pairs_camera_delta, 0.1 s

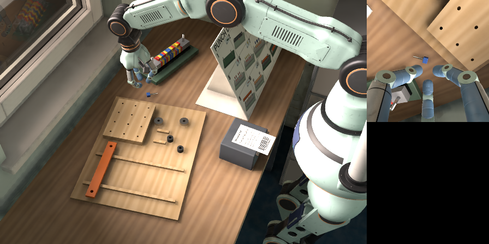R -137 -140 1530, 16 63 76, -99 8 13, 20, tips 0 -19 147, 15 9 147, -15 9 147. Base. Camera 1149, 1 -66 -75

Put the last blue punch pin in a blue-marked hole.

position x=+8 y=+6 z=+22 rotation rx=-1.0 ry=-2.4 rz=-10.5 grip=+4 thumb thumb_x=+0 thumb_y=-1 thumb_z=+0 index index_x=+2 index_y=+1 index_z=+0 middle middle_x=-2 middle_y=+1 middle_z=+0 | base forward=+0 left=+0 turn_left=+0.0
